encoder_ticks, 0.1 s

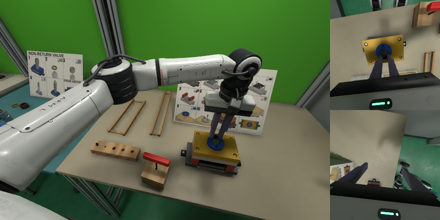R joints 112 56 -98 89 -78 101 -66, 481 -341 224, 0 0 -100, -99 -16 0, 128. L joints 92 3 -86 66 -90 94 -106, 513 -22 124, 0 0 -100, -18 98 0, 19. Torso joints 376. Base. Camera 149 32 505, 71 29 -64, 38 -93 0
3326,2687,938,3066,1166,3199,1300,128,3090,2079,1067,2796,1024,3120,836,19,376,0,0,2048

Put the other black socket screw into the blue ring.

3326,2688,938,3067,1166,3199,1300,128,3099,2076,1072,2791,1030,3129,835,24,376,0,0,2048
